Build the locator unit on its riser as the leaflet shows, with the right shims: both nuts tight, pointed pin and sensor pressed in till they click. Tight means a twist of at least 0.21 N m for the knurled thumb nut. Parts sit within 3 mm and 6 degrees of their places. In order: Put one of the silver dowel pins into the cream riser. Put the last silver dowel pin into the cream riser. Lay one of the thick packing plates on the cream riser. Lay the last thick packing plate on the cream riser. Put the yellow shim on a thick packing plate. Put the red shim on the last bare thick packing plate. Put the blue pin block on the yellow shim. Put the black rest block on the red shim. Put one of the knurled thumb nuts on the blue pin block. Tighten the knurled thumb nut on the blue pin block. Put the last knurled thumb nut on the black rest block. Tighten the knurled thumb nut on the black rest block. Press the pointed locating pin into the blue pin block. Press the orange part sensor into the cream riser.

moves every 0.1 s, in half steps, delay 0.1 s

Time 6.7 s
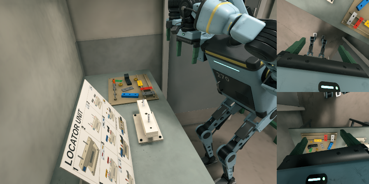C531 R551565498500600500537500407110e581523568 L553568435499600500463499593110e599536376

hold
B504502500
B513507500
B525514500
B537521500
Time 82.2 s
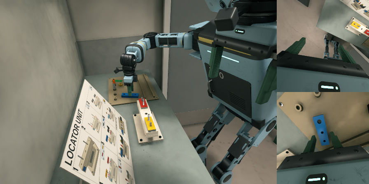C531 R483633466500600500516500599048e519568533 L549545326499600500463499593110e611527296

R500520498
R500516500
R500510500
hold
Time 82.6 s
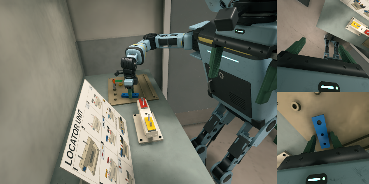C531 R483637466500600500515500599048e519569533 L549545326499600500463499593110e611527296

hold
R500500500500500500460
R500500500500500500460
R500500500500500500462
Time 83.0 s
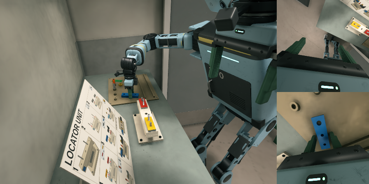C531 R483637466500600500515500599039e519569533 L549545326499600500463499593110e611527296

hold
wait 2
R500480498
R502458496500496500500
R503436482500490500500
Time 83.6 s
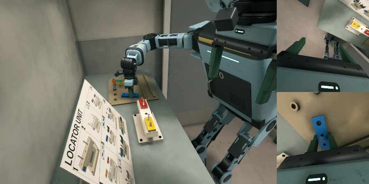C531 R483637466500600500515500599032e519569533 L549545326499600500463499593110e611527296

R510428468500482500500
R512428451500472500500
R515438441500464500500e476474463
R517450437500462500500e474476457
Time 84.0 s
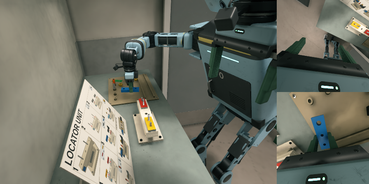C531 R485622460500600500502500600032e517565530 L549545326499600500463500593110e611527296

R517456437500462500500e474480451
R517464437500462500500e476486451
R517466435500462500500e477486447
R519474435500462500500e479488445
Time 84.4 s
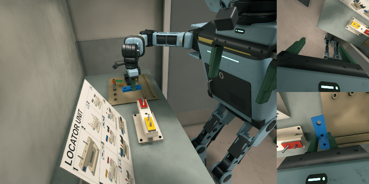C531 R488613446500600500473500596032e511561519 L549545326499600500463499593110e611527296

R517474435500460500500e481488443
R517476435500460500500e483488443
R517480437500462500500e485490441
R517480437500462500500e489488445
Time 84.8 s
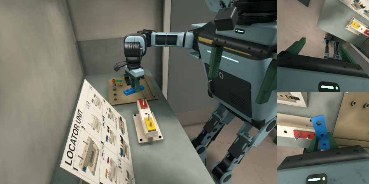C531 R492608432500600500447500584032e507558507 L549545326499600500463500593110e611527296

R517480435498462500500
R517484437500462500500
R519486435500462500500
R517486435500462500500
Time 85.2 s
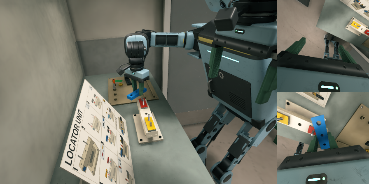C531 R496605419500600500425500566032e505556494 L549545326499600500463500593110e611527296

R517488435498462500500
R517488437498462500500
R519490437500462502500
R519492437500462502500
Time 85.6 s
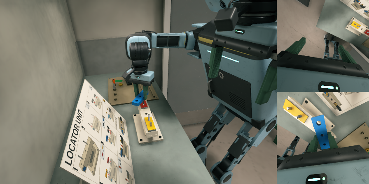C531 R500602405500600500409501542032e505555481 L549545326499600500463500593110e611527296

R517494437500462500500
R517494435500462500500
R517496437500462500500
R517500441500464500500
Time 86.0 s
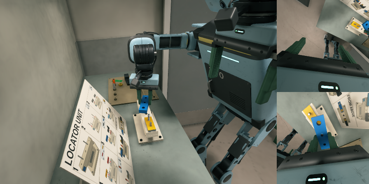C531 R504602391500600500401500514032e507555467 L549545326499600500463500593110e611527296

R515502445500466500500
R512506455500472500500
R510510464498480500500
R507516480498488500500
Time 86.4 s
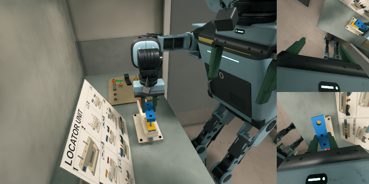C531 R507602379500600500401500489032e511555455 L549545326499600500463499593110e611527296

R502516494
R500510500
hold
R500498500
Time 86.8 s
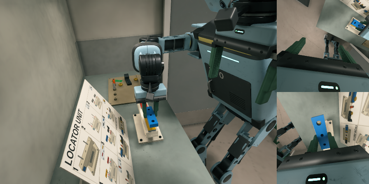C531 R508606377500600500401500484032e511557453 L549545326499600500463499593110e611527296

hold
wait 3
R500502500
R500506502
R500508502
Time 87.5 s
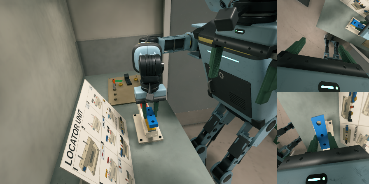C531 R508607376500600500401500484032e511557453 L549545326499600500463499593110e611527296

R500506500
R500508500
R502508500
hold
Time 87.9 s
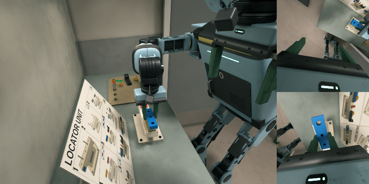C531 R508609377500600500401500484032e511558453 L549545326499600500463499593110e611527296

hold
hold
R500506500
R500516500
R500524500
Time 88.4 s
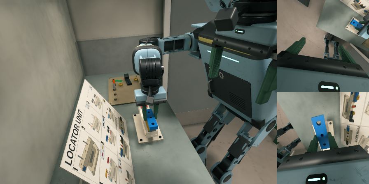C531 R508610377500600500401500484032e511559454 L549545326499600500463499593110e611527296

R500524500
R500520500
R500514500
R500506500
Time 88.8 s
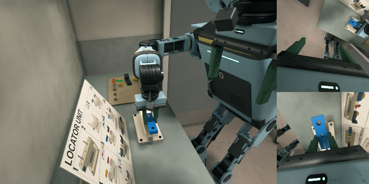C531 R508615377500600500401500484032e511562454 L549545326499600500463499593110e611527296

hold
hold
R500502500502500500510
hold
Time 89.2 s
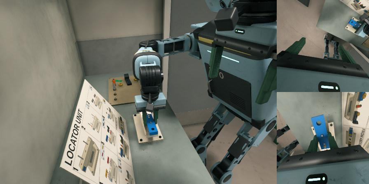C531 R508616377500600499401500484032e511562454 L549545326499600500463499593110e611527296

hold
hold
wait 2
R500480500
R500462506500500500506
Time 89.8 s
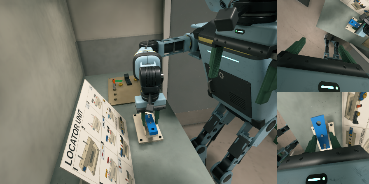C531 R508616377500600500401500484042e511562453 L549545326499600500463499593110e611527296

R495456530
R487462559500498500500
R478470587
R477482601500498498500
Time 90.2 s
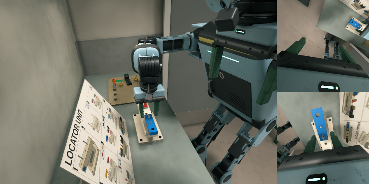C531 R506608383500600500401500484048e509558460 L549545326499600500463499593110e611527296

R475490609500498498500
R477496609500496500500e489494608
R477500611
R477500611502498498500
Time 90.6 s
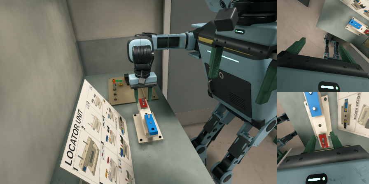C531 R501605405499600499402499482048e505557482 L549545326499600500463499593110e611527296

R475502611502498498500
R475504607
R475506607500496500500
R475508609
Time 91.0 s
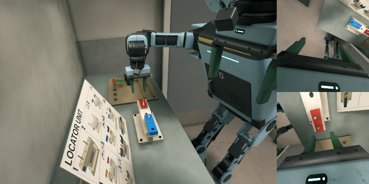C531 R496606429500600500402500480048e506558505 L549545326499600500463499593110e611527296

R477510609500498498500
R477510609500498498500
R475510607e544500580
R475512609502498500500e548498576
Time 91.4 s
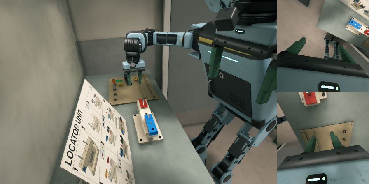C531 R490608452500600499402500478048e514560525 L549545326499600500463499593110e611527296

R475512609502496500500
R477516607
R477518607500498498500
R475518609500498500500
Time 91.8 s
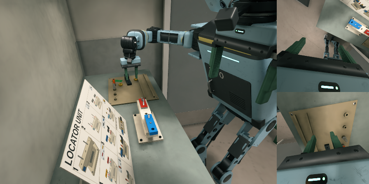C531 R485610475500600500403500476048e525561541 L549545326499600500463499593110e611527296

R475520607500498500500
R477524605500498500500
R477526599500498500500
R480528589500498500500
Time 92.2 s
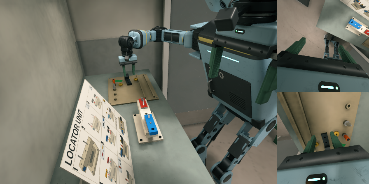C531 R479615499500600500403500474048e535562551 L549545326499600500463499593110e611527296

R485532571
R490534552
R495528526502498500500
R498522508
